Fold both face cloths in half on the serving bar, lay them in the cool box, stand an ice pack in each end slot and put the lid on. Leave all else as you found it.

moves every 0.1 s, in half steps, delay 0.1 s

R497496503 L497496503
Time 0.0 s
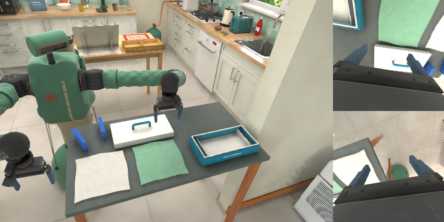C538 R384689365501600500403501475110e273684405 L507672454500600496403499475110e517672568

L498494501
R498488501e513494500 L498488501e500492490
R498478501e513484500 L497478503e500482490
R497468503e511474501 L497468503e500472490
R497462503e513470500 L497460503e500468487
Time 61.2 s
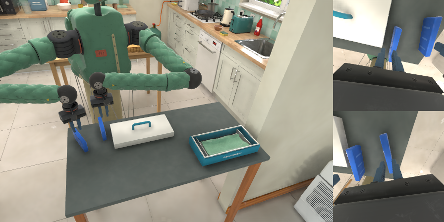C538 R393695451501600500424501435020e266630448 L417688475501600496407499463020e536646513

L481528505
L497514505
L501500504500500500500
hold
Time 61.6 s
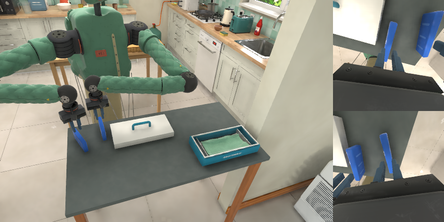C538 R393695452501600500424501435020e266629448 L414692476500600496408499461020e534649513

hold
hold
hold
R504496502 L503498503
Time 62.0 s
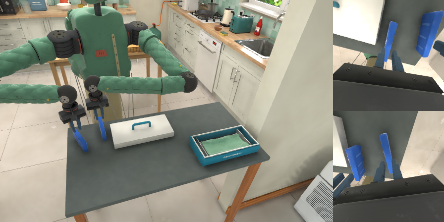C538 R393695451501600500424501435020e266629448 L414692476500600496408499461020e534649513

R505496503 L504498502
hold
hold
hold
R500496503500500500522 L501498504500500500522
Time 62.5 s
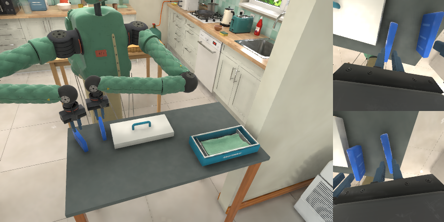C538 R394695451501600500424501435020e266630447 L415693476500600496408499461020e534649513

hold
hold
L500496503
hold
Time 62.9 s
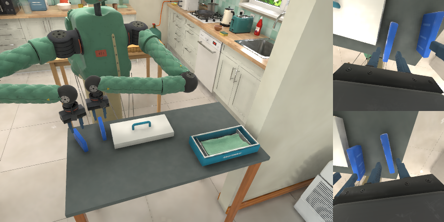C538 R394695451501600501424501435042e266630447 L415693476500600496408499461042e534649513

hold
R501512504 L501512502
R503540503500502500500 L500540500e498520504
R503556503 L499556498e497528505
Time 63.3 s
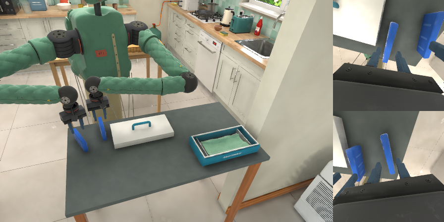C538 R394699452501600501424501435042e267631447 L415697476500600496408499461042e534651513

R500554503 L499554498e495532507
R498536504 L500536503e497522505
R498514504 L501514504
hold
